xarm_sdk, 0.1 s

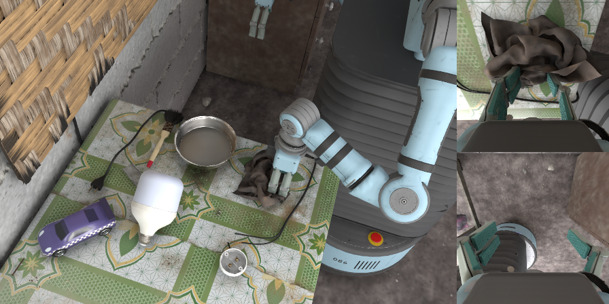R 454 -212 -11, 0 0 -100, 0 -100 0, 120. L 253 336 19, 0 -2 -100, 0 -100 2, 55. Camera 244 949 949, 13 -56 -82, -95 -32 7
right.set_servo_cartesian([453.7, -212.4, -10.5, -179.9, -0.1, 0.0])
right.set_gripper_position(850)
left.set_servo_cartesian([253.1, 336.4, 19.1, 179.0, 0.0, -0.1])
left.set_gripper_position(389)

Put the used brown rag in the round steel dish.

right.set_servo_cartesian([454.3, -212.1, -11.1, -180.0, 0.0, 0.0])
left.set_servo_cartesian([269.7, 331.4, 16.0, 179.3, -0.3, -0.1])
left.set_gripper_position(385)
